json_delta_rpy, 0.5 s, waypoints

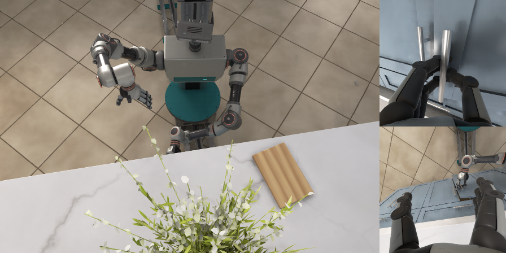R 470 -302 598, 0 0 -100, 0 100 0, 126, tips 0 -75 145, 23 74 147, 0 74 147, -23 74 147. L 686 -154 177, 99 -17 0, 17 99 0, 0, tips 0 2 140, 23 9 140, 0 -9 147, -23 9 140. Base. Camera 1136 -69 1790, -41 2 -91, 3 100 1

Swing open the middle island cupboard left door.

{"right": {"position": {"x": 0.0, "y": -0.1, "z": 0.0}}, "left": {"position": {"x": -41.9, "y": 4.5, "z": 0.0}, "rotation": {"roll": -0.1, "pitch": 0.0, "yaw": -7.2}, "thumb": {"thumb_x": 0.0, "thumb_y": -17.1, "thumb_z": -11.2}, "index": {"index_x": 0.0, "index_y": 0.7, "index_z": -0.1}, "middle": {"middle_x": 0.0, "middle_y": 21.0, "middle_z": -9.0}, "ring": {"ring_x": 0.0, "ring_y": 0.8, "ring_z": -0.1}}, "base": {"forward": -0.2, "left": 0.0, "turn_left": 0.0}}
